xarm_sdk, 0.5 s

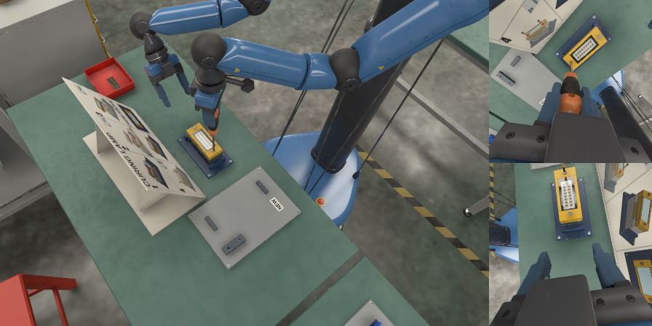R 511 -296 952, 0 57 -82, 100 0 0, 68. L 524 -100 1072, 1 1 -100, -83 -56 -1, 31. Base. Camera 844 347 1824, -35 -34 -88, -76 65 5
right.set_servo_cartesian([511.5, -296.2, 952.3, 179.9, -35.0, 89.9])
right.set_gripper_position(612)
left.set_servo_cartesian([523.6, -100.2, 1071.9, -179.4, 0.2, -55.8])
left.set_gripper_position(279)
base.move(0.0, 0.0, 0.0)

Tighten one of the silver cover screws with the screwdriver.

right.set_servo_cartesian([512.3, -296.4, 951.7, 180.0, -34.8, 89.8])
left.set_servo_cartesian([523.5, -100.1, 1071.6, -179.4, 0.1, -56.5])
left.set_gripper_position(4)
base.move(0.1, -0.2, 0.0)
